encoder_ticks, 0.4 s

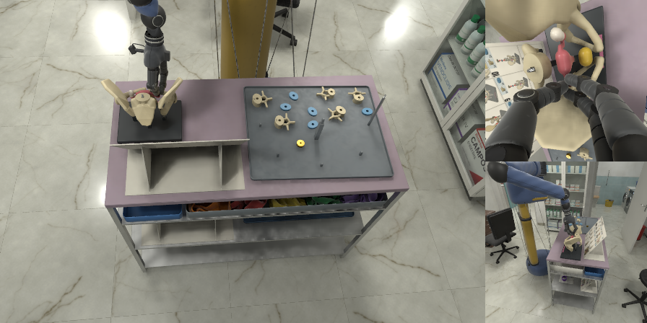R joints 88 133 -113 129 -57 -26 -49, 182 -760 1056, 18 -23 -96, -59 75 -29, 0, tips 0 -7 176, 15 6 177, -15 5 178. Torso joints 948. Base. Camera 1033 -1204 2159, -34 38 -86, 66 75 6
3053,3559,765,3521,1400,1752,1490,0,0,-7,176,15,6,177,-15,5,178,948,0,0,2048

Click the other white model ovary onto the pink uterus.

3053,3563,776,3525,1389,1756,1494,0,0,-4,174,15,5,177,-15,2,177,947,0,0,2048
